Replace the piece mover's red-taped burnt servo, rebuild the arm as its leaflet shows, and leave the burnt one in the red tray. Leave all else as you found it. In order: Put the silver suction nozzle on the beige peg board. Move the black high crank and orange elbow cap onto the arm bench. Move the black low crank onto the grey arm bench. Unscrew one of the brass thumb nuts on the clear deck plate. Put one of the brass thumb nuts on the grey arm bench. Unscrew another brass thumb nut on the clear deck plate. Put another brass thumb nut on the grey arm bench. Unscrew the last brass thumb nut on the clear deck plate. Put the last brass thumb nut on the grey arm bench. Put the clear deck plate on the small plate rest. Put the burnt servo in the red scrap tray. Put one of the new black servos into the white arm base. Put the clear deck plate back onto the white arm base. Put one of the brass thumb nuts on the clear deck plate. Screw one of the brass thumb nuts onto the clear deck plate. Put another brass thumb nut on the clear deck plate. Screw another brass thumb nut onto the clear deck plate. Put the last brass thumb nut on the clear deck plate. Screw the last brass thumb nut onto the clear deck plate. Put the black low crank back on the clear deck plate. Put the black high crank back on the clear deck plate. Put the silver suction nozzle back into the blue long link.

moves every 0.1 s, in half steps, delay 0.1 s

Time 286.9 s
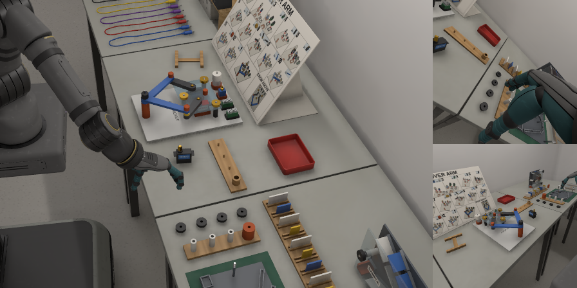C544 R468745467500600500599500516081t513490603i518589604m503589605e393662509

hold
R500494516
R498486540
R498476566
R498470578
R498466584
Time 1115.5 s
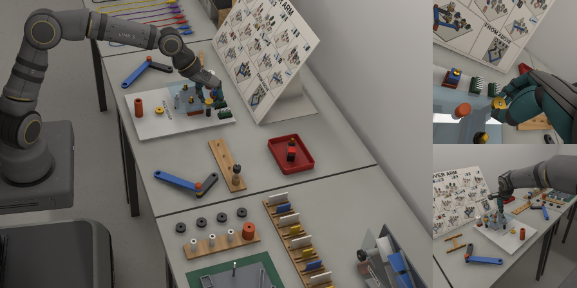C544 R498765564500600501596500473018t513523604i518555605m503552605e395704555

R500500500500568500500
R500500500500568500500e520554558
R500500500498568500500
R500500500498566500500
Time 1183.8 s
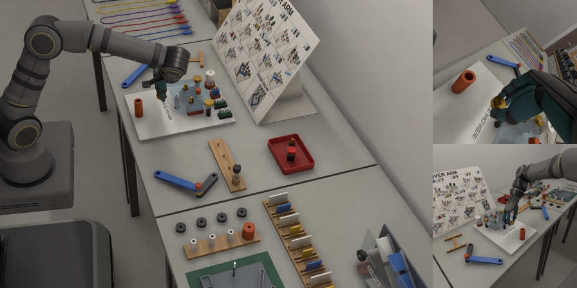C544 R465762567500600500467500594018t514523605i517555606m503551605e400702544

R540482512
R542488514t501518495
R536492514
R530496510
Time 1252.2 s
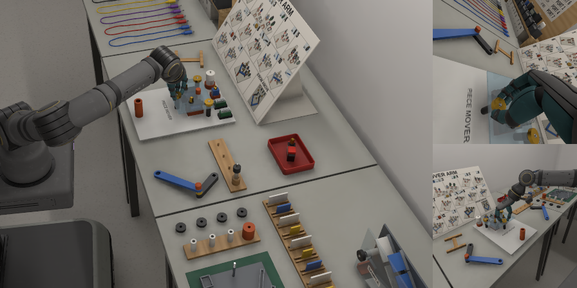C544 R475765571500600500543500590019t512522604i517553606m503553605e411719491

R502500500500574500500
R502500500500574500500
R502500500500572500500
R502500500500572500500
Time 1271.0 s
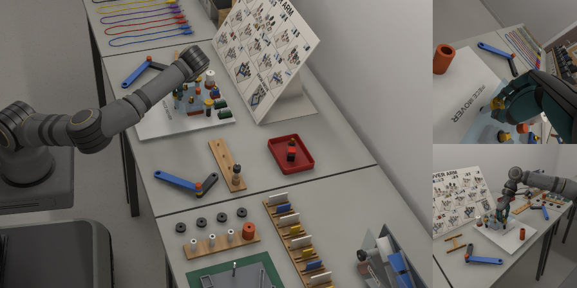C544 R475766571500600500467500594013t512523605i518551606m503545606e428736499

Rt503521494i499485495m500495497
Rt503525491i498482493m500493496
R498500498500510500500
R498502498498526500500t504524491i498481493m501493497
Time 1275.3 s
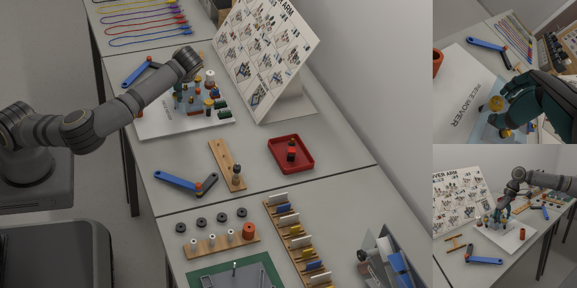C544 R475765571501600500483500599038t513514604i518564605m504565605e424733496

R492502500t500506499i500496499m500498500
Rt500499500i500501500
Ri500501500
R498500500
hold
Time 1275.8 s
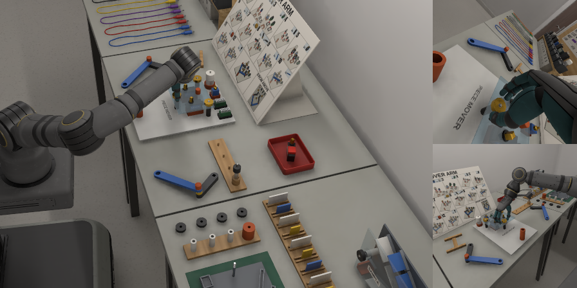C544 R474766571500600500483500599034t513516604i518563605m504563605e424733495

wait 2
Rt500502500i500498500m500498500
Rt500505500i500495500m500496500
hold
Rt500504500i500496500m500496500
Rt500499500i500496500m500496500
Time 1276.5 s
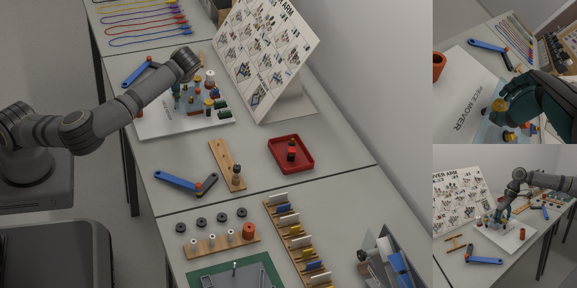C544 R474766571500600500483500599028t513519605i518559605m504559605e424733495

Ri500496500m500496500
Ri500496500m500496500
Ri500496500m500496500
Ri500496500m500496500
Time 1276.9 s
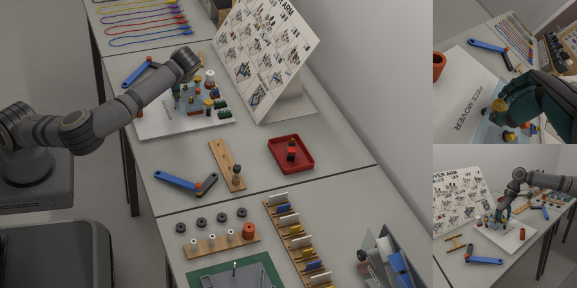C544 R474766571500600500483500599025t513517604i518555605m504555605e424733495

Ri500496500m499496500
Ri500495500m499496500
Rt500505499i500498499m500499499
Rt501514497i500493497m500497498
Rt502523494i499488495m501495497
Rt501520495
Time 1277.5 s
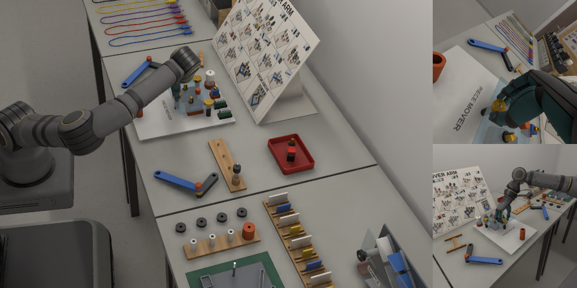C544 R474766571500600500483500599020t513519604i518551605m503552605e424733495

Rt500515496i499490496
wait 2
R502498500500510500500i500490497
R502498500500524500500
R502500500500538500500
R502500500502544500500
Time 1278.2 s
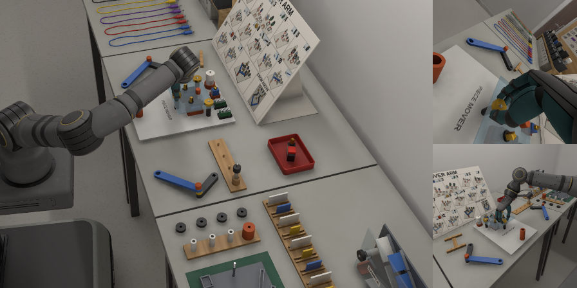C544 R474766571500600500487500599019t513520604i518551605m504552605e423732494

R502500500502544500500
R502498500502544500500
R502498500500542500500t502515496
R502498500500542500500
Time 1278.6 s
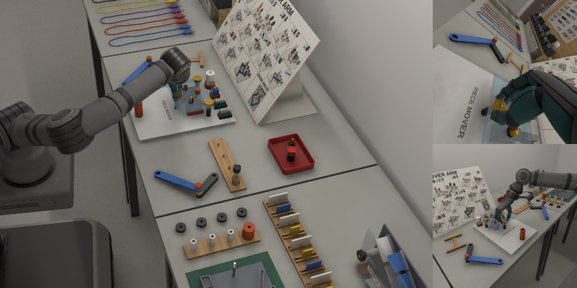C544 R474766572500600501510499600019t512520604i518550605m504552605e418728491

R502500500500542500500
R502500500500542500500
R502500498500544500500t503517496
R502500498500544500500t503516496
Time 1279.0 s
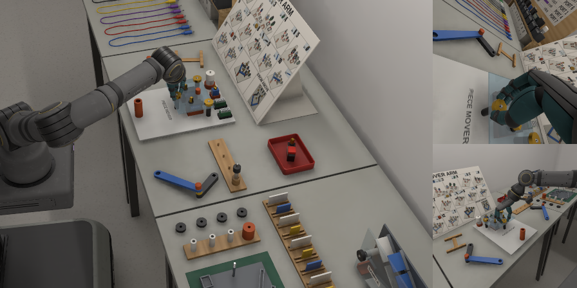C544 R474766572500600500532500595018t512520604i518550605m504552605e413722491

R502500498500544500500
R502500498500542500500t503515496
R502500498500542500500t503518495i499490496m500493498
R502500498500542500500t503516496m500494498e464458526
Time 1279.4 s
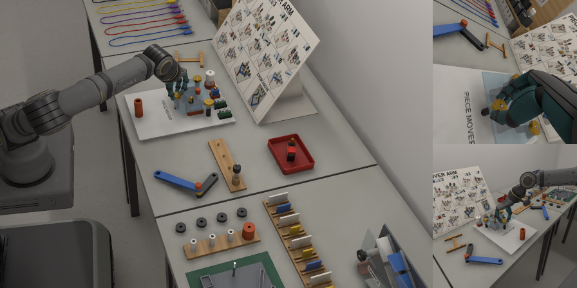C544 R474766572500600500553500585018t512520604i518550605m504552605e407715493

R502500498500542500500t503519495i499489496m500493498
R502500498500542500500t504521494i498488495m500492497
R502500498500542500500t504522493i498487495
R502500498500542500500m500491496
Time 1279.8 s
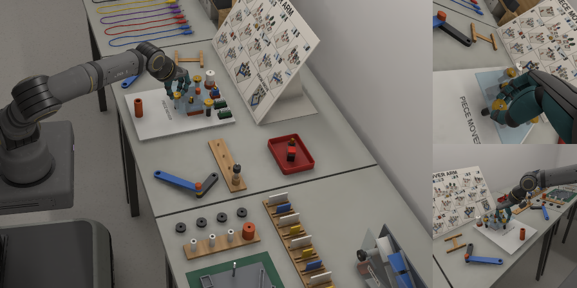C544 R475766572500600500572500570018t512521604i518550605m504552605e400707499

R502500498500538500500
R502498498500530500500
R502498498500524500500
R502500498500518500500
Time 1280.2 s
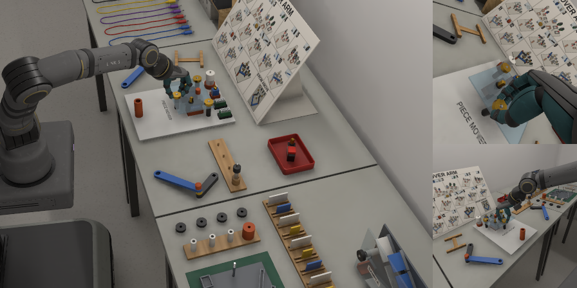C544 R475766572500600500583500556018t513521604i517550605m504552605e396702505

R502500498500516500500
R502500498500514500500
R502498498500514500500
R500498496500514500500
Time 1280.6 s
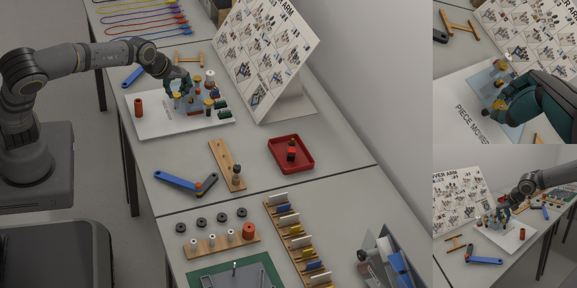C544 R475766572500600500588500547018t513521604i517550605m504552605e394700509

R500500496500516500500
R500500496500514500500
R500500498500514502500
R500500498500514502500
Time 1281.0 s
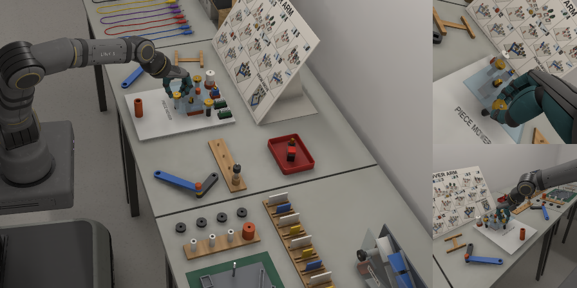C544 R475766572500600500591499540018t513521604i517551605m504552605e391698513

R500500498500514500500
R500500496500516500500
R500500496500516500500
R500500496500516500500
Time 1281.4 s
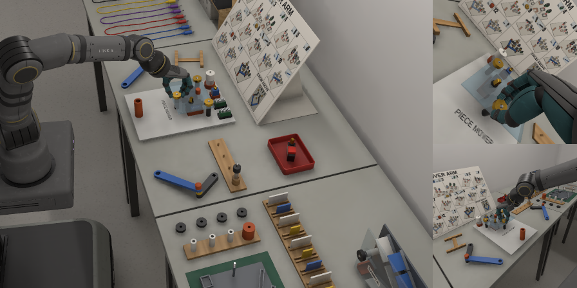C544 R475766572500600501594499535018t512521604i517551605m504552605e390697515

R500500498500498500500
hold
hold
hold
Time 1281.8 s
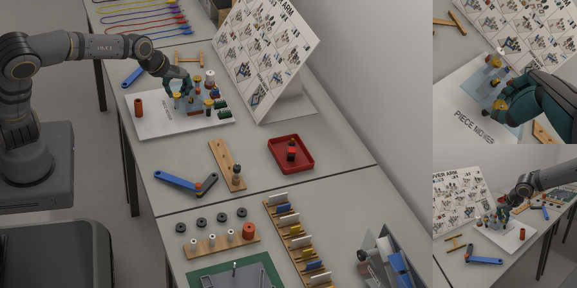C544 R475766572500600501595499532018t512521604i517551605m504552605e389697517

hold
R500498498500508500500t504522492i500486494
R502498498500518500500t504523492i500485494m500490496
R502498498500528500500
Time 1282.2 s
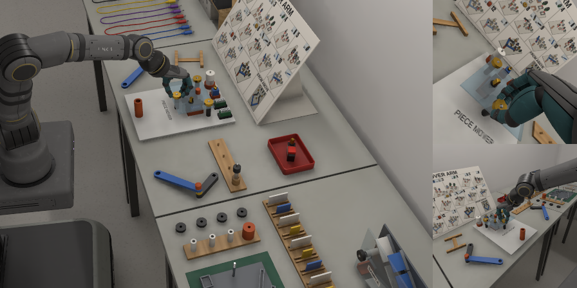C544 R475766572501600501595499532017t513522604i518550605m504552605e390697516

R502500500500530500500t504523492
R502500500500524500500
hold
hold
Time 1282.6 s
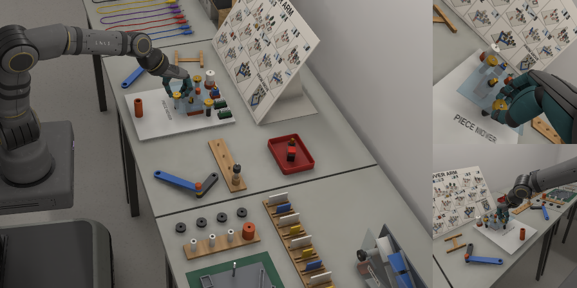C544 R475766572501600501598499518017t511521604i520549605m503552605e387696522

Rt507524492
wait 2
R500500498500510500500
R502500498500520500500
R502500498500528500500
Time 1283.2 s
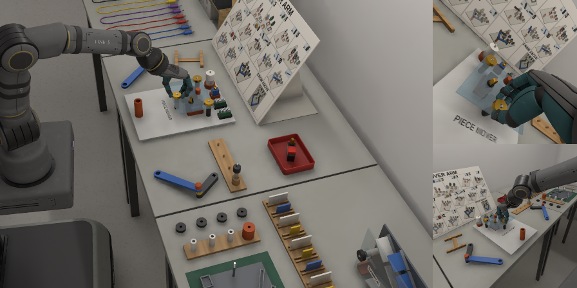C544 R475766572501600500599499516017t511521604i520549605m503552605e387695523

R502500498500530500500
R502500498500524500500t508524491
hold
hold
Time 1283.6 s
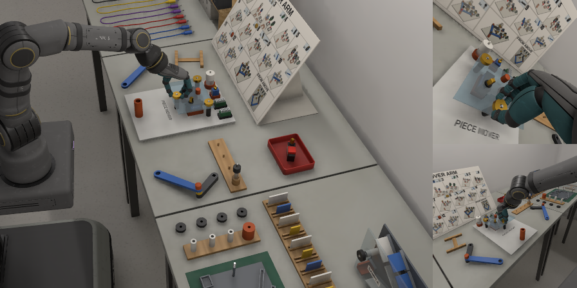C544 R475766572501600500600499501017t511521604i520549605m503552605e387695526

hold
hold
hold
R502500498500510500500
R502500498502520500500
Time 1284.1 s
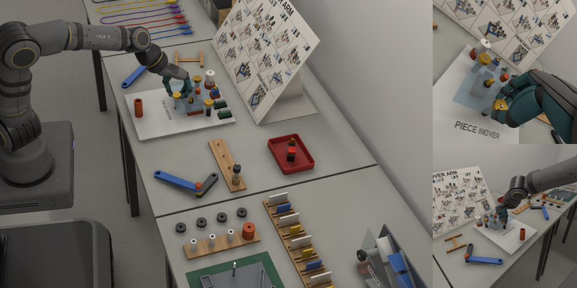C544 R475766572501600500600499500017t512521604i520549605m503552605e388695526

R502500498502528500500t509524491
R502500500500532500500
R502500500500524500500
hold
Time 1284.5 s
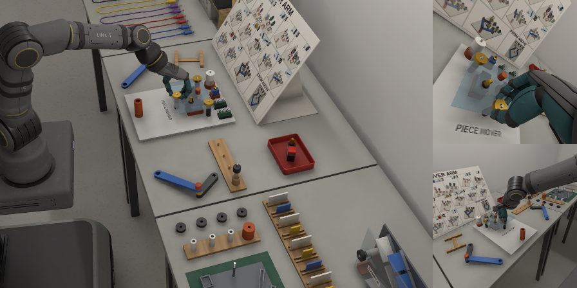C544 R475766572501600501599499488017t513521604i520549605m503552605e389696526

hold
hold
hold
R502500500500510502500
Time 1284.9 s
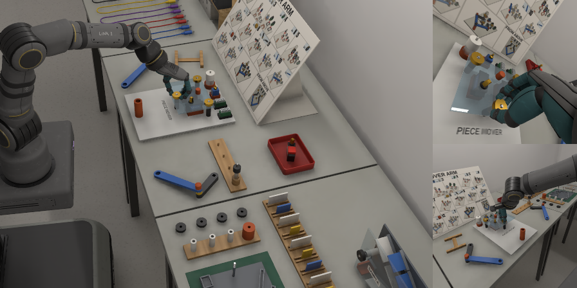C544 R475766572501600501598499482017t513521604i520549605m503552605e390696526

R502498500500520502500
R502498500500530502500
R502498500500532500500
hold
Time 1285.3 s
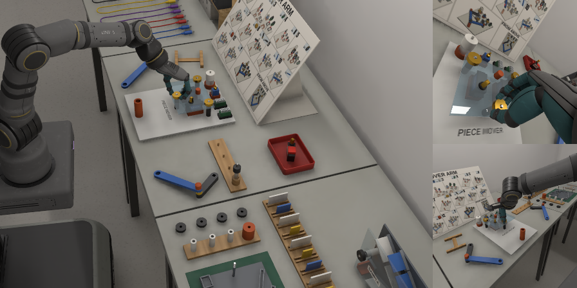C544 R475766572500600501596500473015t516523604i520549605m503552605e392697525

R498498498500514500500t499519493m501489494
Rt493516494i498487494m501489496
Rt492509498i498487495
hold
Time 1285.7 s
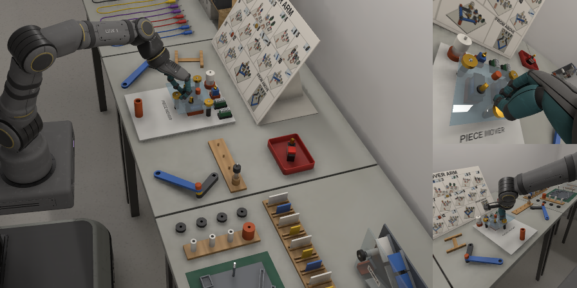C544 R476766572501600501594500465000t523540598i519545604m503551605e395698526

Rt493507498i497487495m501488496
R494500496t493508497i497486494
Ri498485493m501487495
hold
R494500498
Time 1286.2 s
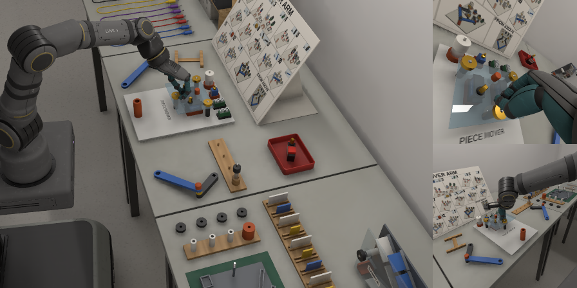C544 R476766572501600501594500465000t522541599i516544604m502548605e395698526

Rt495508496m502491496
Rt495509496i502486494m502490496
hold
R496498498t496510495
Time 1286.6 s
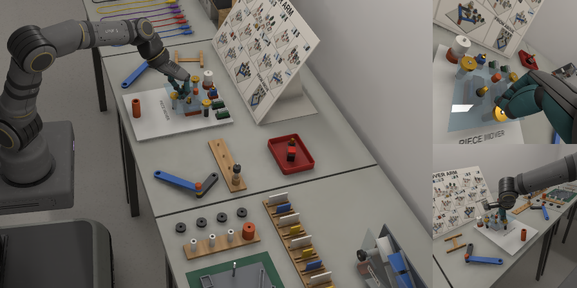C544 R476766572501600501594500465000t520541600i515542604m503546605e395698526

R498494498t495511494i500485493m501489495
R498490498t495512494
R498484498
R496476498i499485493
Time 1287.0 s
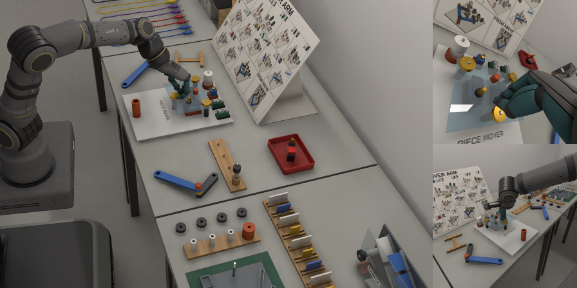C544 R476765571500600500594500465000t521540601i517540604m502544605e395698525

R498472500t495513493m502490495
R498478502t495512494i499486493
R500500498500500500500t495514493i499486493
R502508496t495515493i499485493
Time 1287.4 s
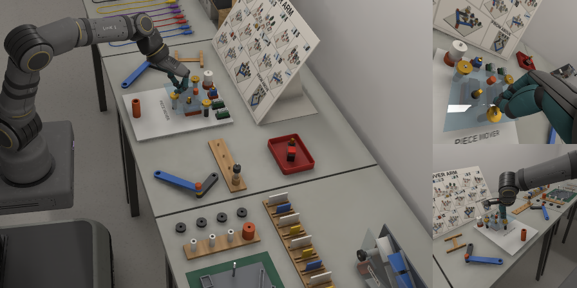C544 R476762571500600500594500465000t521539601i517539604m504535601e394697526

Rm500499500
hold
Rt495516492
R500500500t496516492
R496496500500494500500t495510495i500493496m500505502
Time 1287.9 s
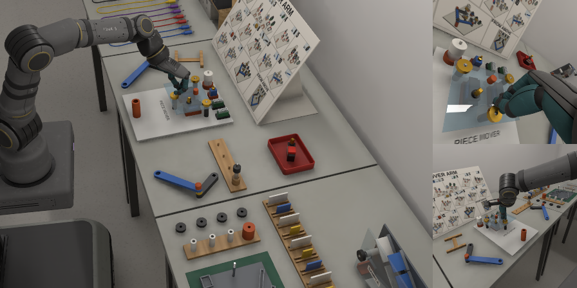C544 R476763571501600500594500465000t521539602i517539604m504534601e394697525

R490492500500486500500t493493501i501509501m499517504
R486488500500480500500t492478503i501523501m499526504
R484488500500476500500t491475503i501521501
R488490500500474502500t495480502i500518500m500517501
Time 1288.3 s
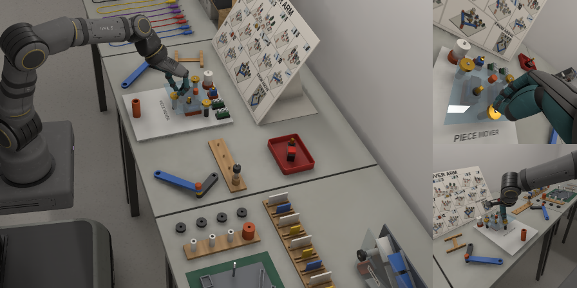C544 R475762571501600500596500471010t516529603i518551605m503552605e391696526

R492494500500472500500
R498498498500470500500
R500500498500470500500
R502500498500478500500
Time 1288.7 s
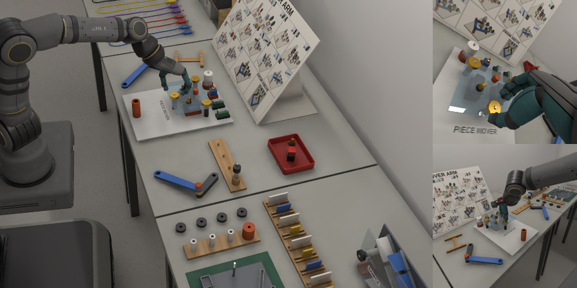C544 R473761571500600500599500486037t513515604i518564605m503564605e385695528

hold
R502500498500494500500
hold
hold
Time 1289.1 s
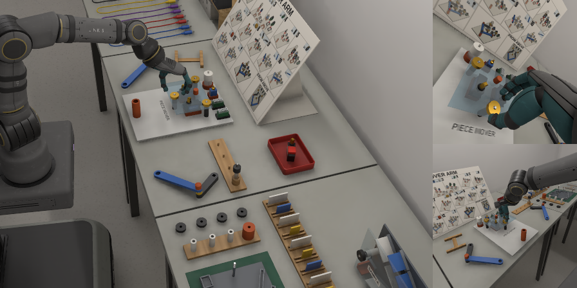C544 R473761571500600500600500494038t513514604i518564605m503564605e382695531

R500500500
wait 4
R500502498
R500508496
R498512494
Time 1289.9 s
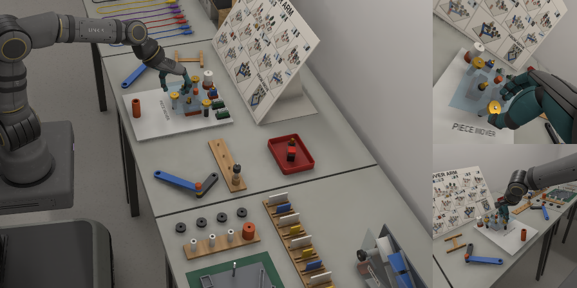C544 R473761571500600500600500494038t513514604i518564605m503564605e382695531

R498514494
R498514496
R500514498
R500512498
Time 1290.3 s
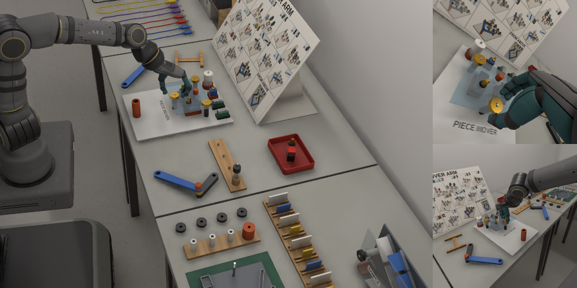C544 R473763570500600500600500494038t513514604i518564605m503564605e381695531

R500512500
hold
hold
hold
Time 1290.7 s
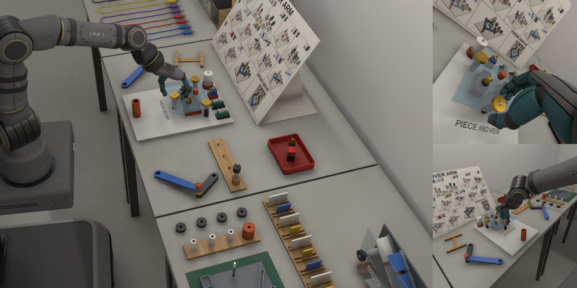C544 R473765571500600500600500494038t513514604i518564605m503564605e383695530

R502500498
hold
hold
Rt500503500i500497500m500497500
Rt500505500i500495500m500495500
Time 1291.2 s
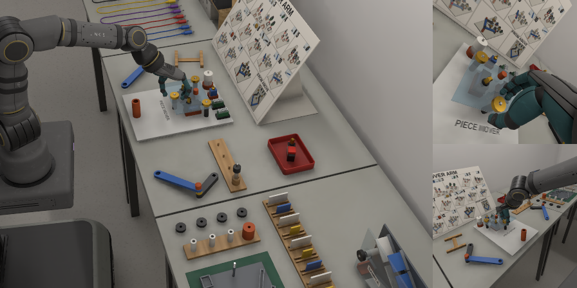C544 R473765570500600500600500494037t513514604i518564605m503564605e383695529

Rt500505500
Rt500505500i500495500m500495500
Rt500504500i500495500m500495500
Rt500504500i500495500m500495500
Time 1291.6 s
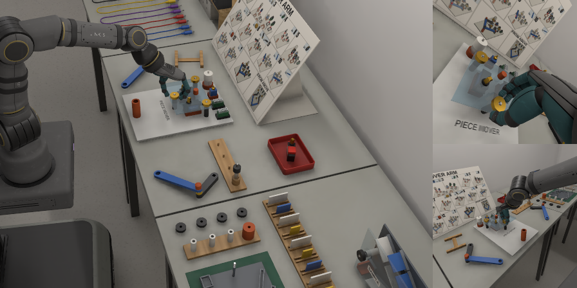C544 R473765570500600500600500494027t513520604i518559605m503559605e383695529

Rt500504500i500495500m500495500
Rt500504500i499500500m500495500
Rt500503499i499497499m500499499
Rt501512496i499491497m500497498
Rt501517494i500487496m500495497
Rt501516495
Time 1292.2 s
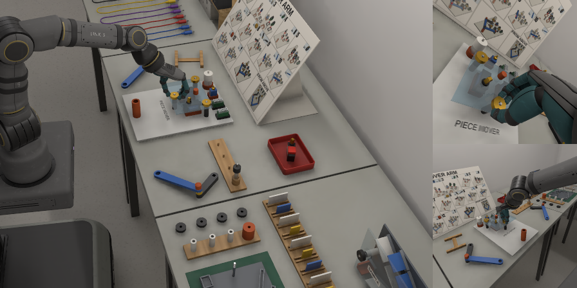C544 R473765571500600500600500494019t513524604i518556605m503554605e383695529

hold
Rm501494498
Rt501516495i499488496
Rt501517495i499487496
R504498498
R508498498t501518494
R512500498
R514500500t501520493i498487496
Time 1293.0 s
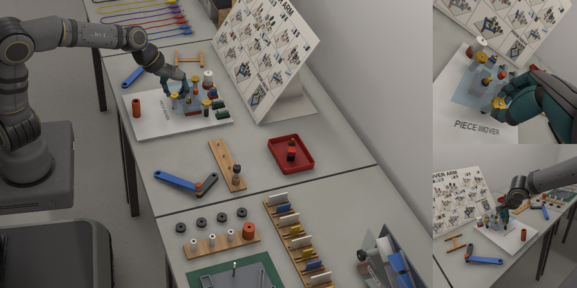C544 R473765570500600500600500494018t513523604i519554605m504553605e384695529

R516500500t501524491i498486495m500494498
R518498498t502525491i499488496
R518498498m500497499
R520498498i500491496
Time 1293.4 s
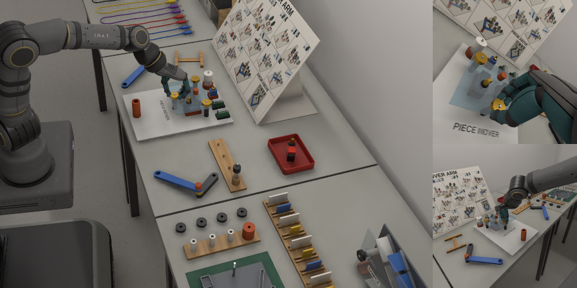C544 R474765571500600500600500494018t513520605i518551604m503550604e387695526

R520498498
R522498496
R522498496i499492497
R522500498
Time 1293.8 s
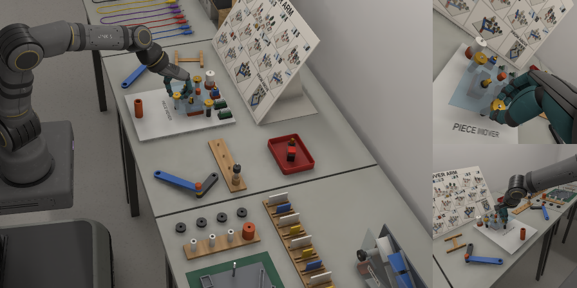C544 R476765571500600500600500494018t513520605i518550604m503551604e390696524

R520500498
R520500498
R520498498
R520498498
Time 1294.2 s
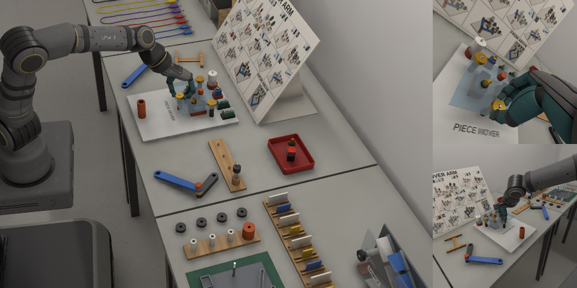C544 R478765571500600500600500494018t513520605i518551604m503551604e392697523

hold
hold
hold
hold
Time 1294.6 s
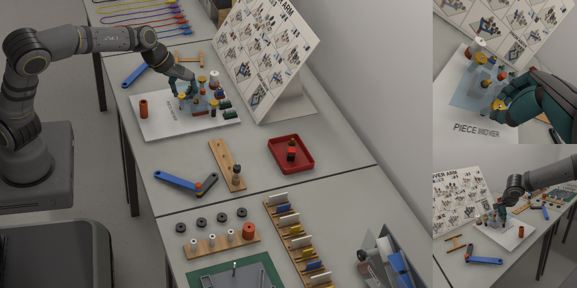C544 R479765571500600500600500494018t513520605i518551604m503551604e394697522

hold
Rt501514497i500496499m500499500
R506498498t500501500i500499500m500499500
R504498498t500499500i500501500m500501500
R502500498t500499500i500502500m500502500
Rt500500499i500503500m500503500
Rt500499499i500504500m500504500
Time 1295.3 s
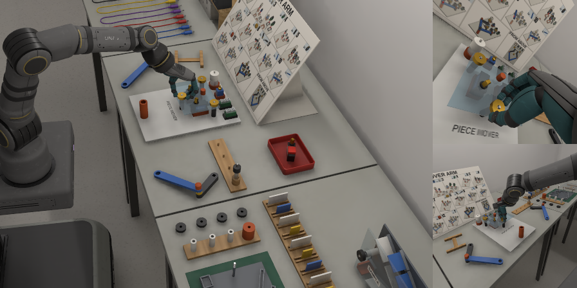C544 R480765570500600500600500494023t513516605i518552604m503552604e394697522

R500500500t500495499i500510500m500511500
Ri500509501m500510501
Rt500497500i500508501m500508501
Rt500501500m500507501
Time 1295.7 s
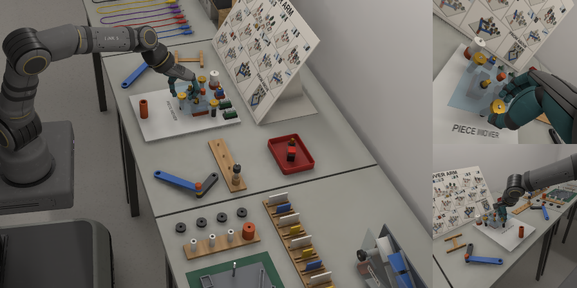C544 R479765570500600500600500494034t513513604i518560604m503559604e394697522

R502500498i500502500m500507501
Rm500507501
Ri500501500m500507501
Rm500507501
R502500498m500507501
R502488498m500507501
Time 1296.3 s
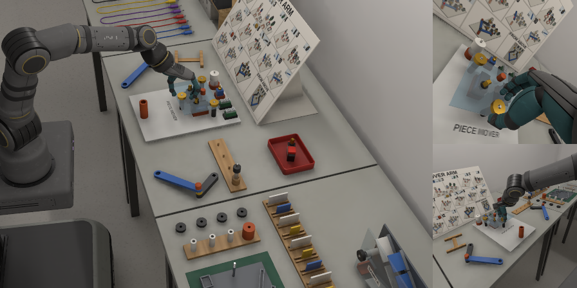C544 R479765571501600500600499494037t513514604i518564605m504563605e393697523

R502474498
R502460498
R500454502500498500500m499500500e484494508
R492464518500486500500m500496499
